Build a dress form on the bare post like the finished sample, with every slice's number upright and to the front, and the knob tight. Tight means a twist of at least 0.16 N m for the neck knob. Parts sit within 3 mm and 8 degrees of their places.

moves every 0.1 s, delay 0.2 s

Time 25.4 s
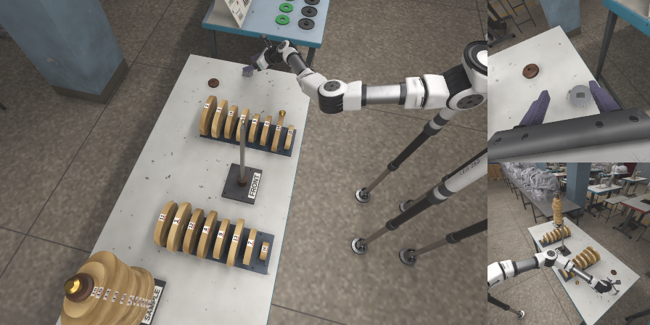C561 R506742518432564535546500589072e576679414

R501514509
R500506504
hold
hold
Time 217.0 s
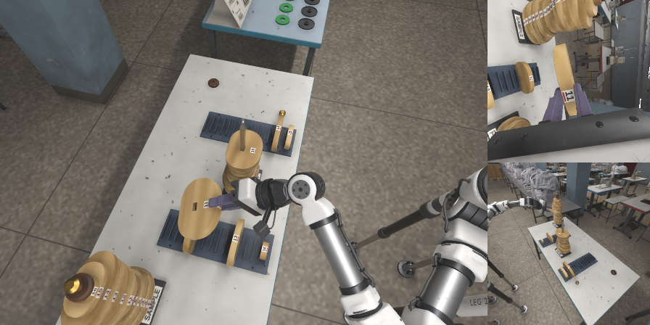C561 R486663312415553502447415501021e582654236

R522480530500498515500
R526475535501498518500
R528474539501498519500e476491521
R529474541500499519500
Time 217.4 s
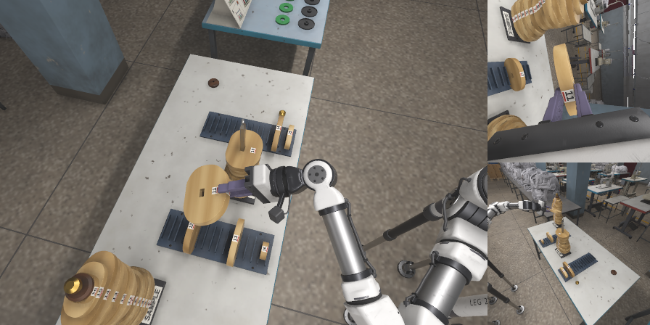C561 R493657321408540500460408500021e579654238

R527479541500500517500
R525486540501502515500
R520493538501505511500
R516497536501507508500e484498523
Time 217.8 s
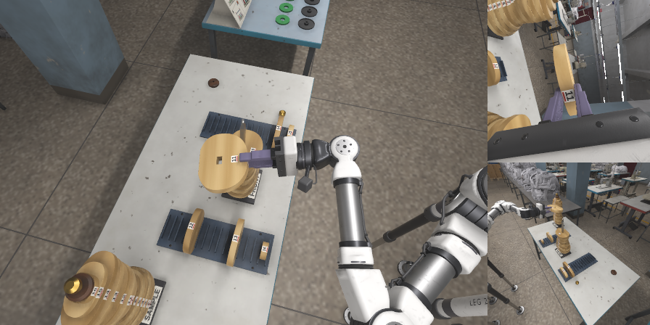C561 R502648335402518498482402500021e569651248

R512502536500509505500e488498519
R511505537500510504500e488501518
R510508536500511503500e490505517
R509504533500510502500e491502515
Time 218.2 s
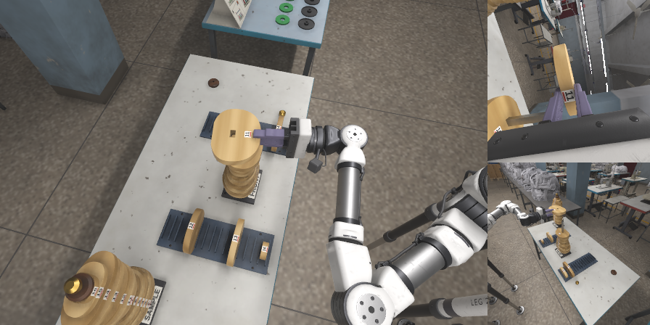C561 R510645352400503507497400499021e561650258

R508506525500508501500e494504511
R505503517500505501500e495502508
R503502508500503501500e498500503
hold
